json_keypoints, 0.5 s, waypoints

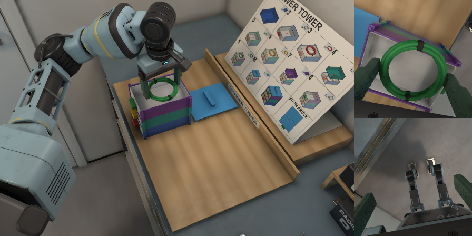R 363 34 1189, 0 0 -100, 0 -100 0, 110. L 276 607 1031, 0 0 -100, -68 -73 0, 90. Camera 466 34 1644, -15 61 -78, 97 25 0
{"right": {"points": [362.9, 33.4, 1308.5, 363.1, 98.5, 1188.6, 363.2, -31.5, 1188.5]}, "left": {"points": [275.5, 607.6, 1151.3, 238.1, 567.0, 1031.4, 312.9, 647.6, 1031.2]}}

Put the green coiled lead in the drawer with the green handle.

{"right": {"points": [363.2, 33.6, 1308.2, 363.4, 98.7, 1188.2, 363.4, -31.3, 1188.2]}, "left": {"points": [258.6, 632.2, 1129.3, 224.9, 594.8, 1009.4, 292.3, 669.2, 1009.3]}}
